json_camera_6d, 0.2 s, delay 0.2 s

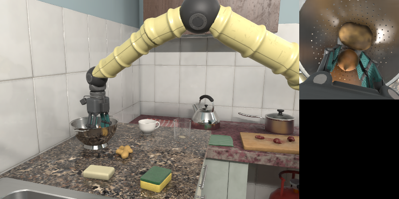R -212 136 1049, 0 98 18, 63 -14 76, 56. Camera 388, 0 -98 -18
{"arm": {"position": [-0.212, 0.136, 1.049], "rotation": [-0.774, -0.116, 0.623, 0.634, -0.143, 0.760], "gripper": 0.056}}

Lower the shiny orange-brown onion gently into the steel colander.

{"arm": {"position": [-0.211, 0.139, 1.049], "rotation": [-0.773, -0.117, 0.623, 0.634, -0.143, 0.760], "gripper": 0.049}}
